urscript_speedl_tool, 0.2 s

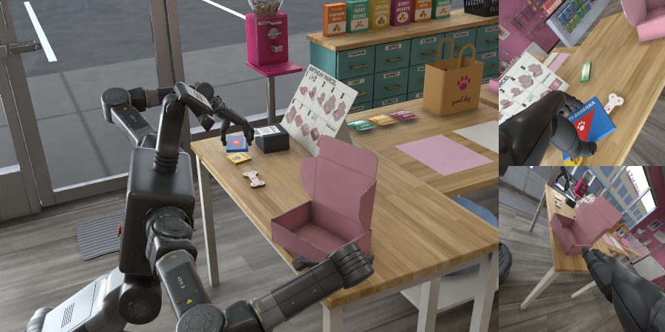R 173 835 1011, 4 98 17, 21 -18 96, 30, tips 55 104 74, 27 143 97, 5 153 102, -18 145 97, -40 123 85. L -92 837 1869, 0 100 0, -100 0 2, 75, tips 16 -5 124, 20 -96 127, 4 -94 125, -12 -94 121, -28 -94 107. Base. Camera 1738, -2 45 89, 100 5 0

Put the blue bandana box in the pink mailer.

speedl(in_tool([0.000, 0.000, 0.000, 0.00, 0.00, 0.00]), a=5) # right
rq_move(177) # right
set_thumb([0.000, 0.000, 0.000]) # right
set_index([0.000, 0.000, 0.000]) # right
set_middle([0.000, 0.000, 0.000]) # right
set_ring([0.000, 0.000, 0.000]) # right
set_little([0.000, 0.000, 0.000]) # right
speedl(in_tool([0.189, -0.067, -0.003, 0.02, -0.02, 0.32]), a=5) # left
rq_move(96) # left
set_thumb([0.000, 0.000, 0.000]) # left
set_index([0.000, 0.000, 0.000]) # left
set_middle([0.000, 0.000, 0.000]) # left
set_ring([0.000, 0.000, 0.000]) # left
set_little([0.000, 0.000, 0.000]) # left
set_base([0.000, 0.000, 0.00])
